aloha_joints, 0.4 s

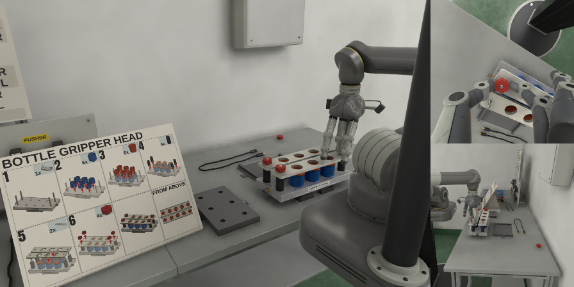R joints 111 70 109 131 -98 110 -126, 340 -228 129, 0 0 -100, -39 92 0, 25, tips 0 -26 176, 30 104 172, 0 22 178, -30 103 172. Torso joints 733. Base. Camera -268 625 524, 80 -48 -36, -53 -85 -4
[1.945, 1.217, 1.904, 2.278, -1.710, 1.924, -2.195, 0.17, 0.000, -0.026, 0.176, 0.030, 0.104, 0.172, 0.000, 0.022, 0.178, -0.030, 0.103, 0.172, 0.733, 0.000, 0.000, 0.000]

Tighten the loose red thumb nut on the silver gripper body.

[1.925, 1.277, 1.925, 2.283, -1.778, 1.999, -1.504, 0.07, 0.000, -0.015, 0.172, 0.030, 0.098, 0.175, 0.000, 0.005, 0.172, -0.030, 0.096, 0.176, 0.733, 0.000, 0.000, 0.000]
